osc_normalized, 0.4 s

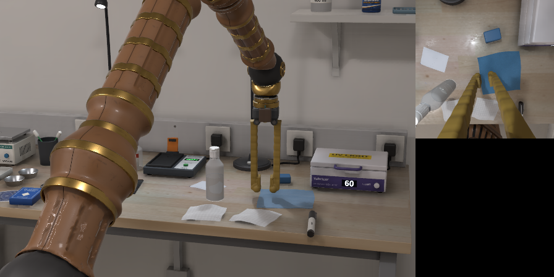R 818 612 41, 0 0 -100, 79 -61 0, 23. Camera -209 -875 654, 48 84 -26, 87 -50 -1

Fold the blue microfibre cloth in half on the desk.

[0.004, -0.007, -0.108, -0.001, 0.001, -0.013, 0.67]
